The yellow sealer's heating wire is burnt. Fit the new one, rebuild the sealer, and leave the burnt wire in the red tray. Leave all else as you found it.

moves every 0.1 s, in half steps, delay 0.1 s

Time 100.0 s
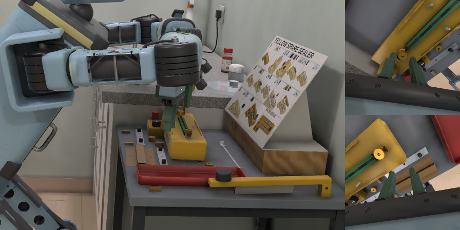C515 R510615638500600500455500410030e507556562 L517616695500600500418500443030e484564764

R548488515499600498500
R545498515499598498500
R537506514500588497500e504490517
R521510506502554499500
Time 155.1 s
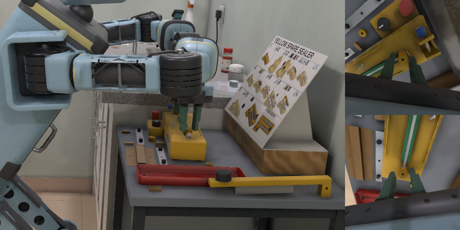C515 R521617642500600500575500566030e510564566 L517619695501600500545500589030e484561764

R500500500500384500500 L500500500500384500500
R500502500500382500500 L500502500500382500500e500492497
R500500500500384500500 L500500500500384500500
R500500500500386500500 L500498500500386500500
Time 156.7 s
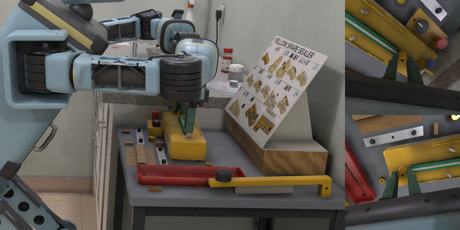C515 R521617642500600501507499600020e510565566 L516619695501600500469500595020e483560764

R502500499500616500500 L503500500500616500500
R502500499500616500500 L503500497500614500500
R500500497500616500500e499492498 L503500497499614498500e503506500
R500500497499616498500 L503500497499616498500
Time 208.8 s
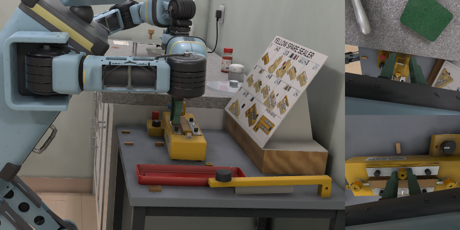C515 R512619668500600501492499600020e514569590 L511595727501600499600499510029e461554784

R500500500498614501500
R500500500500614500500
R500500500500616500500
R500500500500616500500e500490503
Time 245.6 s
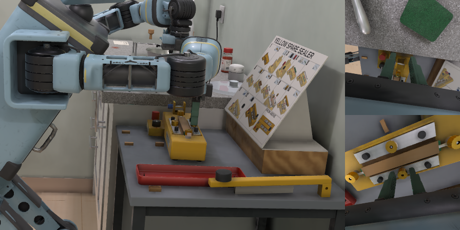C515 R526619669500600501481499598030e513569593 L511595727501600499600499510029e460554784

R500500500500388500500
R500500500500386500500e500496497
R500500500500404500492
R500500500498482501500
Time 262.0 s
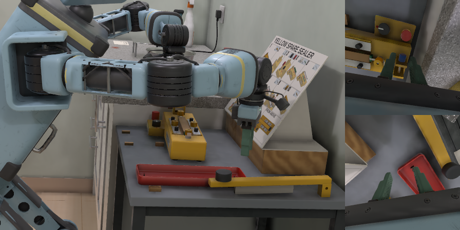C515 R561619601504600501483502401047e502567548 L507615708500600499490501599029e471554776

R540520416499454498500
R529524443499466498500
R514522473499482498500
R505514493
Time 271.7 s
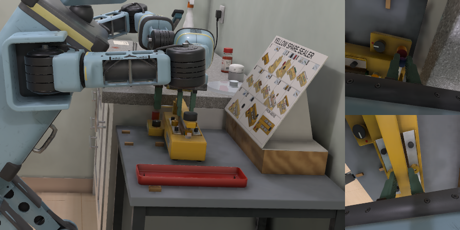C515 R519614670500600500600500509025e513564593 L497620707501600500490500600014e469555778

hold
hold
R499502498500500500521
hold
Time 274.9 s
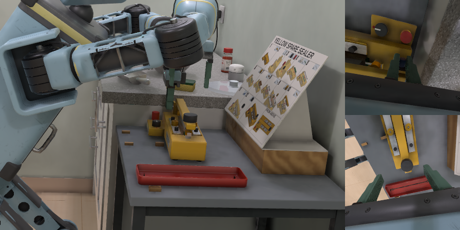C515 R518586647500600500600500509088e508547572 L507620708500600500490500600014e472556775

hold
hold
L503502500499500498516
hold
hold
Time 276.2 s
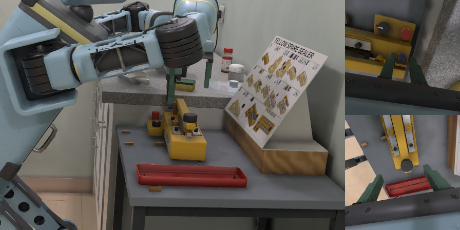C515 R518586647500600500600500509088e508547572 L507613708501600500490501600036e471553776

L489410537500500500538
L487406544501500502500
L488424543
L492448535
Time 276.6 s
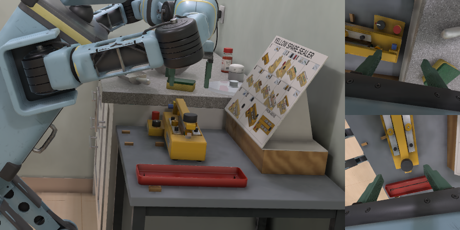C515 R518586647500600500600500509088e508547572 L505595715501600500490500600088e463547780

L495474519
hold
hold
L500502500
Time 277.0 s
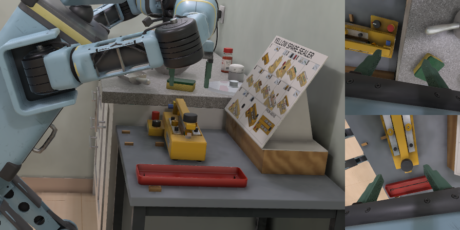C515 R518586647500600500600500509088e508547572 L504587720501600500490500600088e460546782

hold
hold
hold
hold
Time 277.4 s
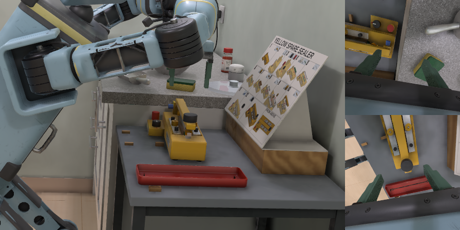C515 R518586647500600500600500509088e508547572 L504587720501600500490500600088e460546782

hold
hold
hold
hold
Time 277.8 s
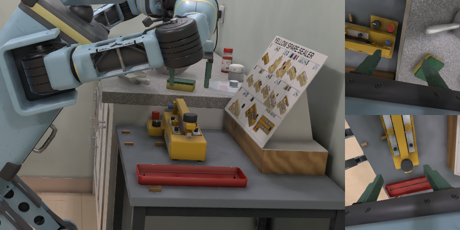C515 R518586647500600500600500509088e508547572 L504588720501600500490500599088e460546782

done
